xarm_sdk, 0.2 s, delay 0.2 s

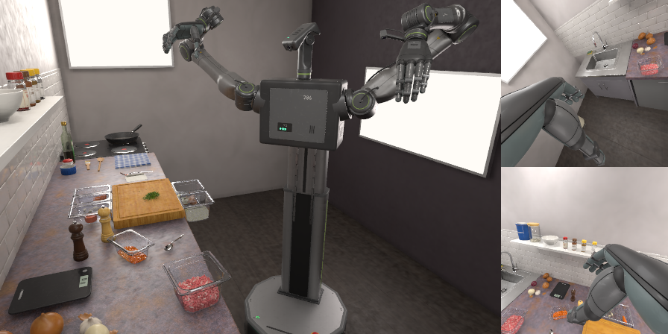R 380 -408 733, 55 19 -81, 66 -70 28, 96, tips 18 -1 148, 25 112 150, 5 113 149, -15 113 145, -33 115 126. L 441 407 605, 0 0 -100, -100 0 0, 114, tips 18 13 147, 25 -124 148, 5 -124 149, -15 -125 145, -33 -123 122. Camera 1582 399 722, -87 -37 -32, -39 92 0
right.set_servo_cartesian([379.6, -407.9, 733.2, 161.1, -30.8, 53.1])
right.set_gripper_position(712)
right.move_thumb(18.0, -1.0, 148.2)
right.move_index(25.0, 111.7, 149.7)
right.move_middle(4.8, 113.1, 149.1)
right.move_ring(-14.8, 113.3, 144.7)
right.move_little(-33.5, 115.4, 126.2)
left.set_servo_cartesian([440.6, 406.6, 604.7, 180.0, -0.1, -90.0])
left.set_gripper_position(850)
left.move_thumb(17.9, 12.6, 147.0)
left.move_index(25.1, -124.1, 148.4)
left.move_middle(4.8, -124.5, 149.1)
left.move_ring(-14.9, -125.1, 144.7)
left.move_little(-33.4, -122.9, 122.4)

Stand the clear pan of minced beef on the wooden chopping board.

right.set_servo_cartesian([421.1, -427.2, 680.8, 161.9, -21.2, 58.1])
right.set_gripper_position(479)
right.move_thumb(18.0, 15.7, 148.3)
right.move_index(24.9, 96.2, 149.7)
right.move_middle(4.8, 95.0, 149.1)
right.move_ring(-14.8, 95.7, 144.7)
right.move_little(-33.0, 103.4, 130.0)
left.set_servo_cartesian([442.3, 404.6, 605.0, 179.9, 0.0, -90.0])
